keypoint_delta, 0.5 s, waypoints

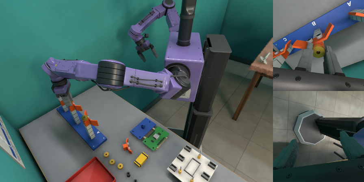R 67 566 1037, 48 87 -10, 81 -48 -35, 94. L -388 569 612, 1 100 0, 13 0 -99, 27. Base. Camera 758, -4 64 77, 100 6 0

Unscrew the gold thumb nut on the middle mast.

R497501502502500497501498498 L496500501512500544485500458 B500500500
